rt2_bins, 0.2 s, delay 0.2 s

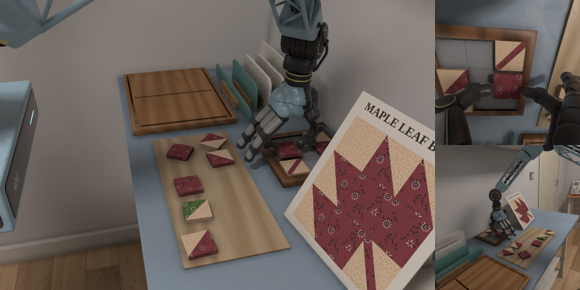R 730 207 42, -4 0 -100, -100 0 4, 47, tips 0 -37 159, 30 110 167, 0 34 160, -30 110 168. Camera 333 -595 598, 22 82 -53, 97 -26 1

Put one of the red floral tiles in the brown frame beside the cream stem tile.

0 128 127 125 128 128 128 201 128 128 128 128 128 128 128 128 128 128 128 128
